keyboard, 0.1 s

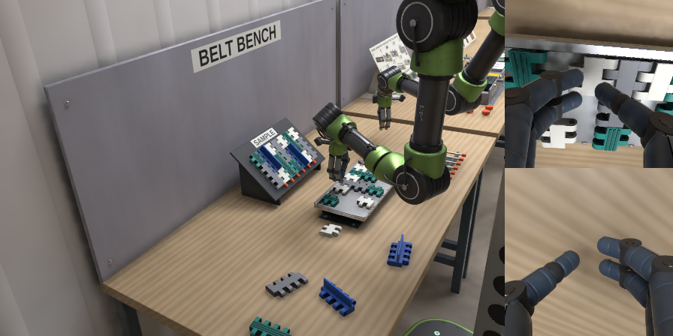R 492 751 1818, 1 100 0, 2 0 -100, 16, tips 0 -17 145, 12 16 146, -12 16 146. L 228 717 1328, 0 100 0, 58 0 81, 10, tips 0 14 145, 12 -13 147, -12 -13 146. Base. Camera 1641, -4 45 89, 100 8 0

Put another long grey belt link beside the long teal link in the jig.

R> f1 w1 L> w1 B -13 5 1.1
